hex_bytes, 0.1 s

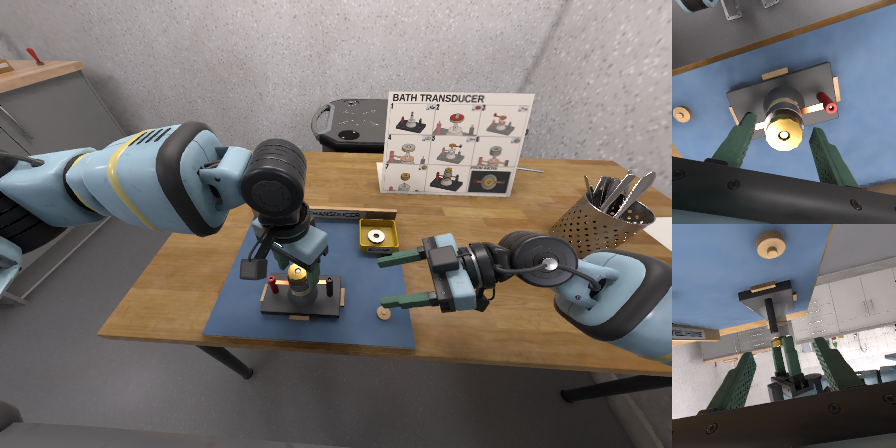R 87 348 196, -90 42 6, -6 0 -100, 66. L -70 363 224, 0 100 0, -84 0 54, 60. Base. Camera 474, 0 72 69, 100 0 0

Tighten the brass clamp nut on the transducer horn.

80080080080080080066280080080080080080071E800800800
